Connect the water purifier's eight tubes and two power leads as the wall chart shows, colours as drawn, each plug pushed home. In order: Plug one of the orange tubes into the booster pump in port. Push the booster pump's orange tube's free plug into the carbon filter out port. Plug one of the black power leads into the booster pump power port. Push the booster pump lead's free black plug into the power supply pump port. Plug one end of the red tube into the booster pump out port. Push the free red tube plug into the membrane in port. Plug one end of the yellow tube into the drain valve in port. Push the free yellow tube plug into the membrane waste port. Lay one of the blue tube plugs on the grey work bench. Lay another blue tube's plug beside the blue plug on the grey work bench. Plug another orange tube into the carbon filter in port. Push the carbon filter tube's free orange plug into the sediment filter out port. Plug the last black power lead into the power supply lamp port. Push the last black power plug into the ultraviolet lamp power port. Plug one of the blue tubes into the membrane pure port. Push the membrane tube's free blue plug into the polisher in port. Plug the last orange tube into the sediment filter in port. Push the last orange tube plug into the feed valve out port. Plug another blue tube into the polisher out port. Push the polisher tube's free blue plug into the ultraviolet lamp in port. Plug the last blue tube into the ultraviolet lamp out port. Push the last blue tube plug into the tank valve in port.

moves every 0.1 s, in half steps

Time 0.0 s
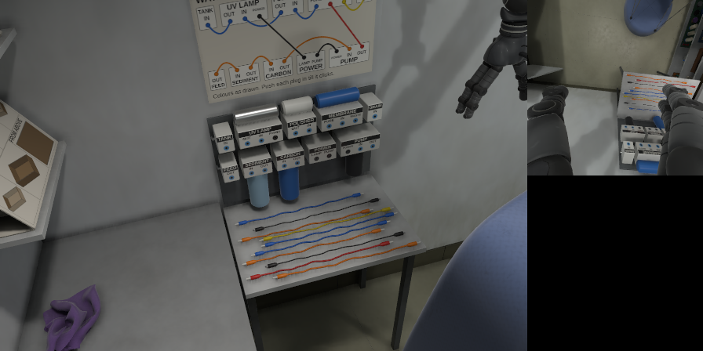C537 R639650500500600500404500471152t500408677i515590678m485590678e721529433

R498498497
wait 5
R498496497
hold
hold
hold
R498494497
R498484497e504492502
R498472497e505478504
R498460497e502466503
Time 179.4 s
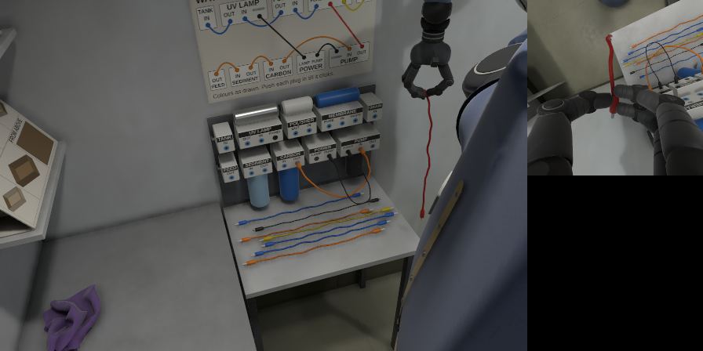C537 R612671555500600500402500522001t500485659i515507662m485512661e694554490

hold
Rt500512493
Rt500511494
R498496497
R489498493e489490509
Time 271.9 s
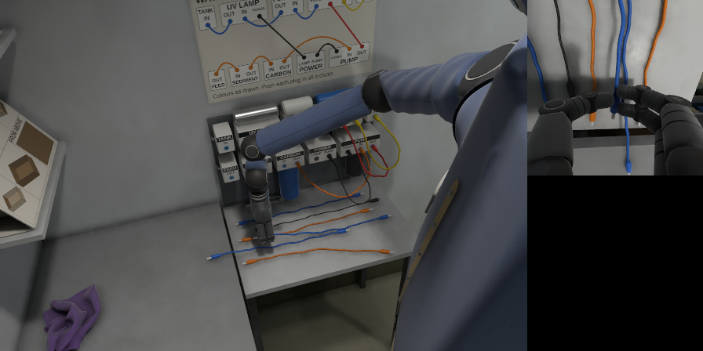C537 R476783524501600494519494402003t500487658i515511659m485514660e572650527

R416440486504496500500i500491496
R407460483504496500500t500512493i500492496m500489495
R401480481504496500500t500511493i500493496
R403494480507496500500
R406504481507496500500t500512493i500492496
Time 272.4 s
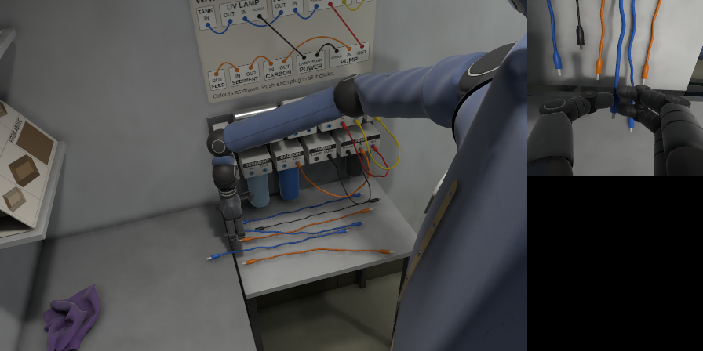C537 R449773520500600498523498403003t500487659i515511659m485514660e551650522

R414510483506496501500t500514492i500491495m500487494
R428520486t500515490i500490494m500486493
R451532490
R475536494t500515490i500489494
R492532495
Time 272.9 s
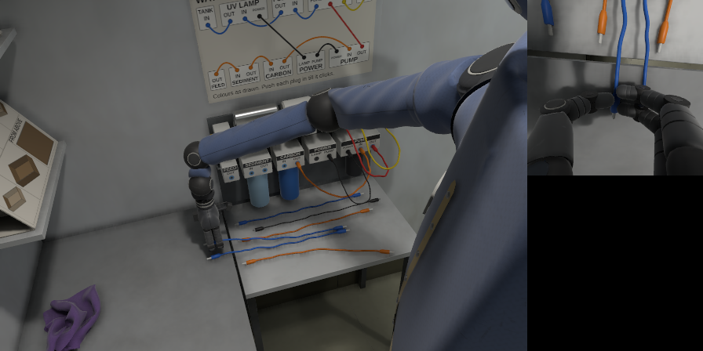C537 R432779518501600499525499403002t500487659i515511659m485514661e533654512

R501518497
R501506497
hold
Rt500513491i500491495m500487493
R503496498t500511493i500493496m500489495
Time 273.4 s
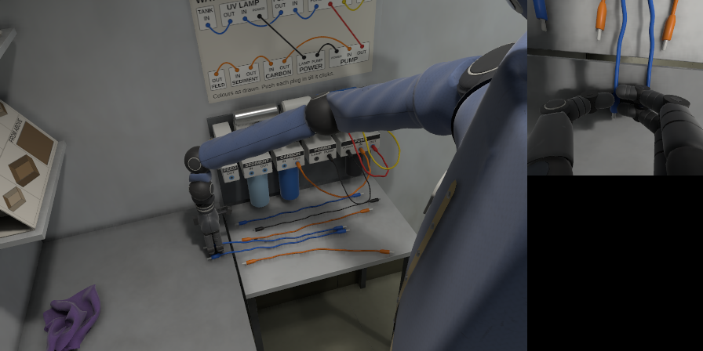C537 R432783517500600500525500403002t500487659i515510659m485514661e532655511

hold
hold
hold
hold
Re487494498
Re480480503
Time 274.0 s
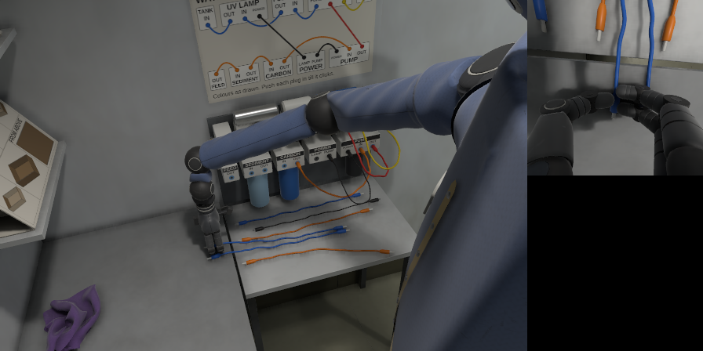C537 R432783518500600500525500403002t500487659i515510659m485514661e532654511

Re477470505
Rm500488494e474466504
Rt500512492e474466504
R501496497e471466502
Rt500513492i500492496e469466500
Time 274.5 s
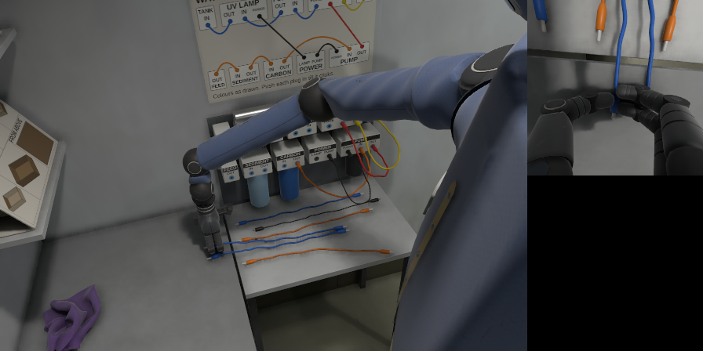C537 R432783517500600500525500403002t500487659i515510659m485514661e527644514

Rt500514491i500491495m500487493e471466499
Rm500486493e470468497
Rt500515490i500490494e469468496
Re471470495
Re470470493
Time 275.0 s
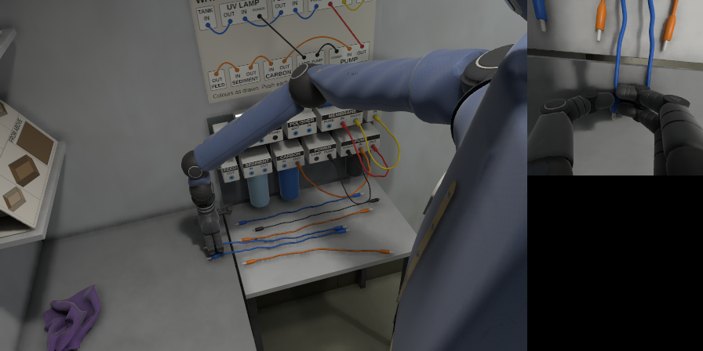C537 R432783517500600500525500403002t500487659i515510659m485514661e521634515

Re469470491
Re468470490
Re469474488
hold
hold
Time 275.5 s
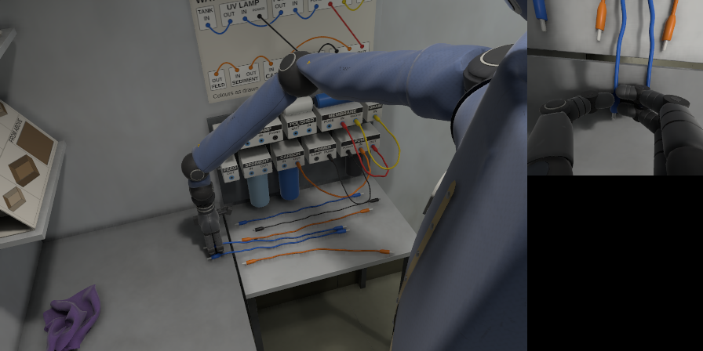C537 R432783517500600500525500403002t500487659i515510659m485514661e516625514

hold
hold
hold
Rt500513491i500492495m500487493
Rt500505495i500499498m500494496
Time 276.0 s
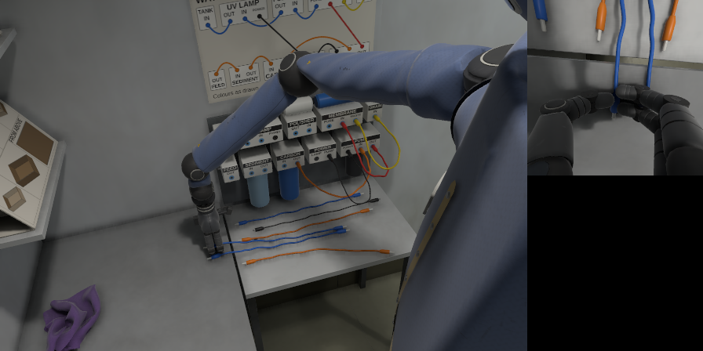C537 R432783518500600500525500403002t500487659i515510659m485514661e516625514

Rt500496499i500506500m500502498
Rt500492500i500509501m500505499
Rt500492501i500509501m500506500
Rt500495500i500505501
hold
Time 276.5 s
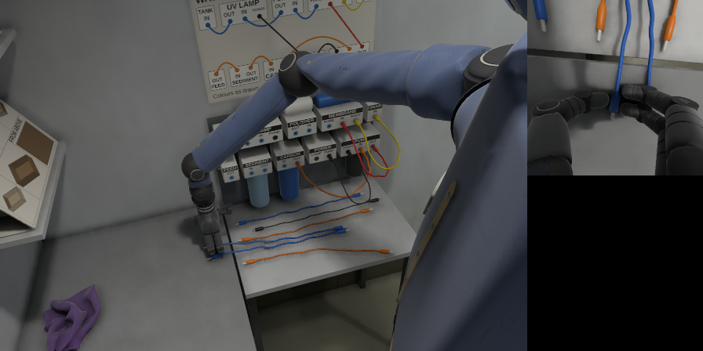C537 R432783518500600500525500403017t500479659i515519660m485519660e516625514

hold
R504484495
R511466491e501478509
R530460477
R560474456m500499500
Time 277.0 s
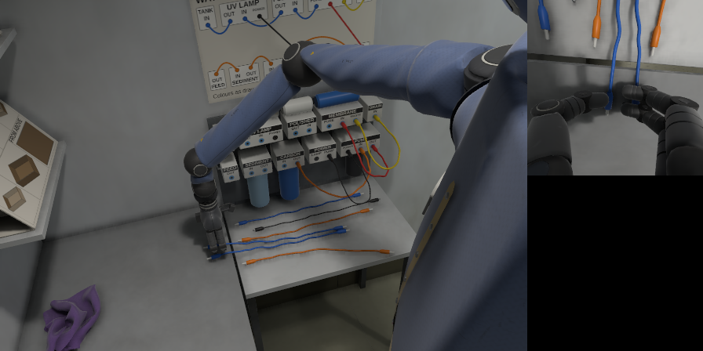C537 R435778515500600500525500403018t500479658i515519660m485520660e519620518

R585484447
R593482449t500501500
R588484459497498499500e558486532
R574494471
R549506481
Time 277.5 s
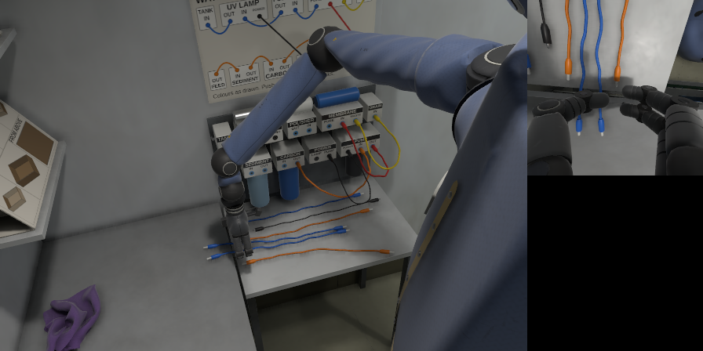C537 R459775504499600500526500403017t500480658i515519660m485519660e536616528

R527522486
R510522494
R502510499
hold
R502496496
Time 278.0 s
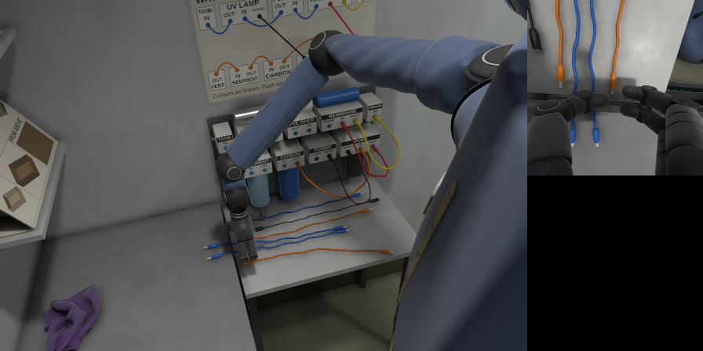C537 R461779503500600499526499403016t500480658i515519660m485519660e537618528

hold
hold
hold
hold
R504508500499502498500
R515528505496502498500
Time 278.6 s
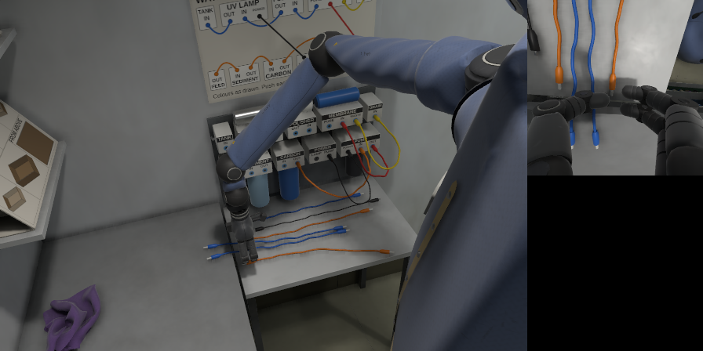C537 R462781503501600498525498403016t500480658i515519660m485519660e537619527

R520544509494502499500
R520550509494504499500
R518544506
R510534501498500501500
R503520498
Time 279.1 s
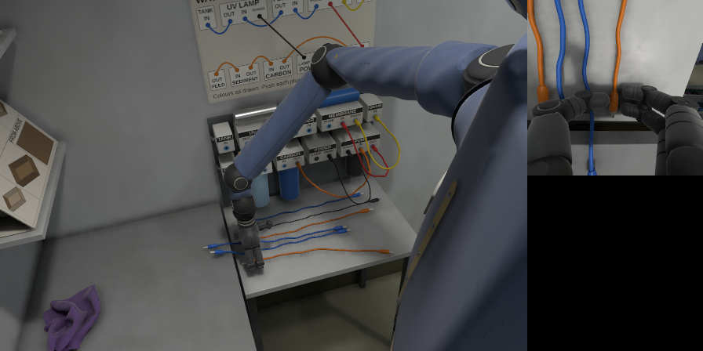C537 R466793505502600495523494403016t500480658i515519660m485519660e538627526

R501508497
R501504497
R502504496t500499501
Rt500504500i500495500m500495500
hold
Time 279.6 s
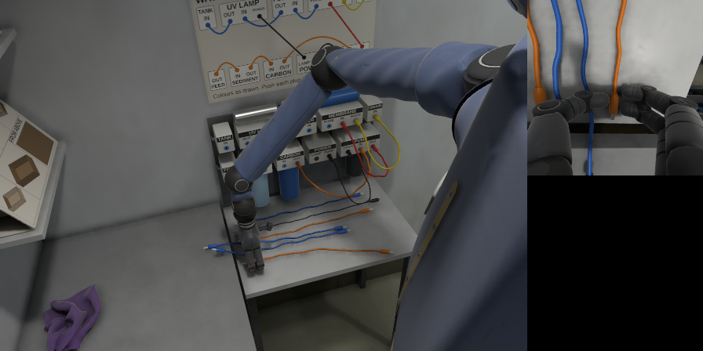C537 R465794505501600495524495403014t500481659i515517660m485517660e538628525

Rt500505500i500495500m500495500
Rt500504500i500495500m500495500
Rt500499500i500495500m500500499
R502502496i500495500m500501500
Ri500494500
